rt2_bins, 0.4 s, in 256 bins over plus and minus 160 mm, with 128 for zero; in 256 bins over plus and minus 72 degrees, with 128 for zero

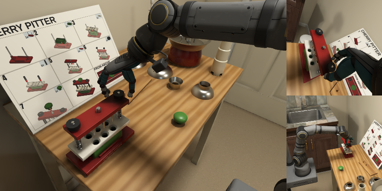R 509 20 150, -1 -1 -100, 84 55 -1, 46, tips 13 10 105, 20 69 105, 6 69 105. Base. Camera 230 303 456, 45 -64 -62, -79 -61 5

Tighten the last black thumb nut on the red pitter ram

0 128 128 128 128 127 203 108 128 128 128 128 128 128 128 128 128 128 128 128
